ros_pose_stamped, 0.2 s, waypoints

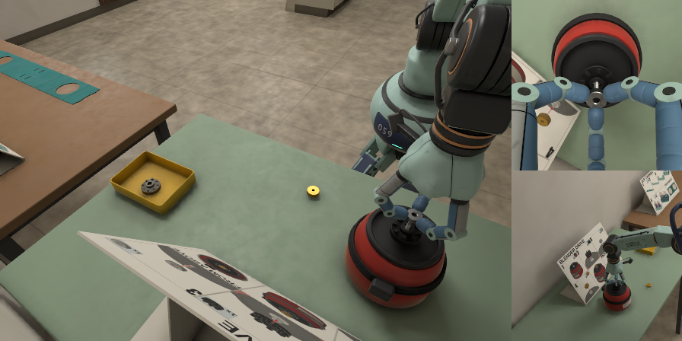R 472 302 157, 0 0 -100, -73 69 0, 18, tips 0 -17 132, 15 8 132, -15 7 132. Camera 804 402 537, -37 -60 -71, -83 56 -4
pose: {position: {x: 0.4717, y: 0.3023, z: 0.1571}, orientation: {x: -0.396, y: 0.918, z: 0.000, w: 0.001}}
gripper: {position: 0.0175}
thumb: {thumb_x: 0.0000, thumb_y: -0.0172, thumb_z: 0.1324}
index: {index_x: 0.0149, index_y: 0.0077, index_z: 0.1319}
middle: {middle_x: -0.0146, middle_y: 0.0075, middle_z: 0.1318}

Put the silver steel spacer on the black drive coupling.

pose: {position: {x: 0.4717, y: 0.3024, z: 0.1531}, orientation: {x: -0.396, y: 0.918, z: 0.000, w: 0.001}}
gripper: {position: 0.0025}
thumb: {thumb_x: 0.0000, thumb_y: -0.0145, thumb_z: 0.1308}
index: {index_x: 0.0116, index_y: 0.0060, index_z: 0.1299}
middle: {middle_x: -0.0113, middle_y: 0.0057, middle_z: 0.1298}
